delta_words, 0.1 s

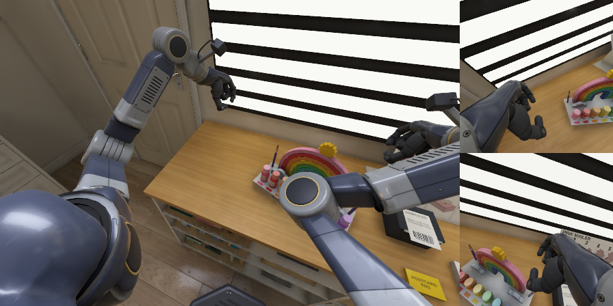R 402 323 321, -26 93 26, 57 -8 82, 17, tips 17 25 106, 17 69 108, 6 44 74, -10 40 66, -21 39 60. L -1 304 505, 33 93 -19, -45 -3 -89, 17, tips 17 -24 107, 17 -69 108, 6 -43 74, -10 -40 66, -21 -39 60. Base. Camera 654, 0 72 70, 100 0 0

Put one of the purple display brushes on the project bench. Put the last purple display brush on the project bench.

R right 16 down 40 near 16 tipaway 5 cw 4 tipleft 6 open 1t500499500i500499500m500500500r500500500l500500500 L right 29 down 43 away 11 tipnear 4 cw 1 tipright 7t500501500i500501500m500500500r500500500l500500500 B500500500
